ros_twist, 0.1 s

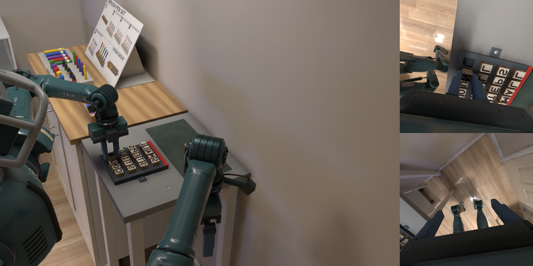R 478 -65 169, 0 0 -100, 0 -100 0, 110. L 257 393 41, 0 0 -100, 93 35 0, 23. Base. Camera 359 -667 837, 14 82 -56, 99 -14 3

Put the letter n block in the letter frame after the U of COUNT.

right_twist: {linear: {x: 0.000, y: 0.000, z: 0.000}, angular: {x: 0.00, y: 0.00, z: 0.00}}
right_gripper: {position: 0.110}
left_twist: {linear: {x: 0.001, y: -0.002, z: -0.030}, angular: {x: 0.00, y: 0.00, z: 0.00}}
left_gripper: {position: 0.014}
cmd_vel: {linear: {x: 0.000, y: 0.000}, angular: {z: 0.00}}
